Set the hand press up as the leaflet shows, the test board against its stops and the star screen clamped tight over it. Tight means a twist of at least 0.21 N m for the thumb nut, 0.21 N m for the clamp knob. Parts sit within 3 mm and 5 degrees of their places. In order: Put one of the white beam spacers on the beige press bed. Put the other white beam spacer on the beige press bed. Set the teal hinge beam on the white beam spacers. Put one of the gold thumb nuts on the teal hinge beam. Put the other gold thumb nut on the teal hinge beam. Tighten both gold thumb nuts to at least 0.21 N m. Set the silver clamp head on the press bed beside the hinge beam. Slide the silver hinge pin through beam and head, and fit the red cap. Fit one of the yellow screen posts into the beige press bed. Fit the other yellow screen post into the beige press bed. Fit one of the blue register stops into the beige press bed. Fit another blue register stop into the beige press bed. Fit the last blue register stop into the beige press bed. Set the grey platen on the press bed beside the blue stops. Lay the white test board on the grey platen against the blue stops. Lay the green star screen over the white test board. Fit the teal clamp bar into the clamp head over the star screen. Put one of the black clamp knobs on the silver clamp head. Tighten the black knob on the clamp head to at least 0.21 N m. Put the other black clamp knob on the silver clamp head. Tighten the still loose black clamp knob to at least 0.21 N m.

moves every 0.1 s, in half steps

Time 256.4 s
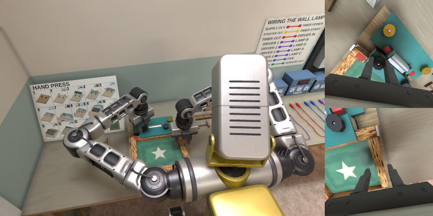C543 R519683378500600500599500515044e585605392 L472684401500600500583500556027e425634346

L502498498500604500500
L502498498500604500500
L500498498500604500500
L500498498500604500500e500498500
L500498498500598500500
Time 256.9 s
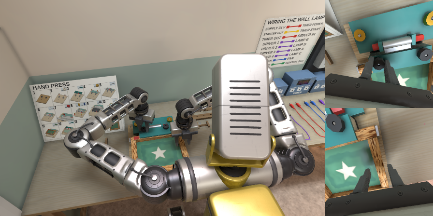C543 R519683378500600500599500515044e585605392 L473684401500600499593500463027e425635347

L498498498500562500500
L498498498500522500500
R500500498
hold
hold
hold
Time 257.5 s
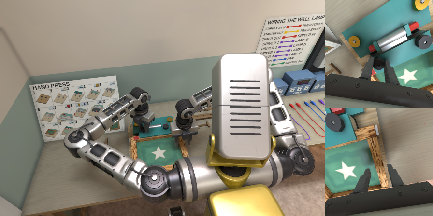C543 R519683377500600500599500515044e585605392 L473684401500600499584500446027e425635347

R502518500500498500500 L498498498500498500515
R504538500 L498498498500496500500
R506540498500498502500 L500500500500484500500
R506532498 L502502500500466500500
R502520498500498500500 L502500500500434500500
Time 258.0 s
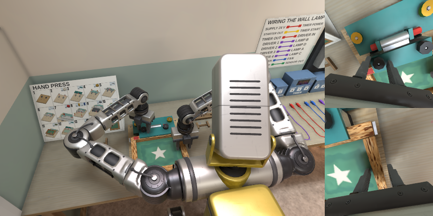C543 R520691377500600500599500517044e585608394 L473684401500600499593500463042e425635346

R500512500500498500469 L500500500500406500500e500496500
R498504500500500500500 L500500500500392500500
R500500500 L500500500500390500500
L500500500500390500500e500494498
L500500498500390500500
